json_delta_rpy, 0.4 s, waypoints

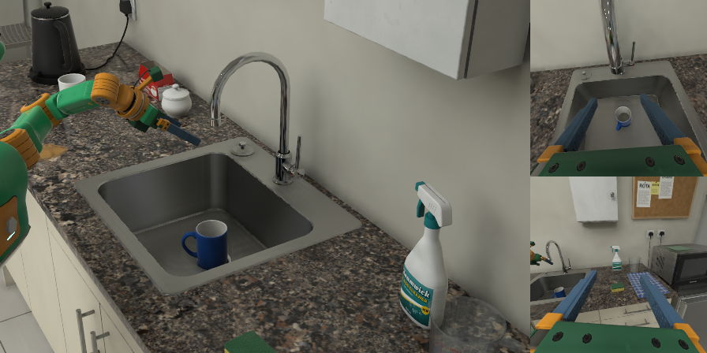R 246 -253 1245, 81 58 -7, 57 -81 -13, 80. L 311 480 1106, 53 57 -63, 72 -70 -3, 80. Camera 811 -968 1859, -18 85 -49, 98 22 1

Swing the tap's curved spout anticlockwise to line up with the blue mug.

{"done": true}
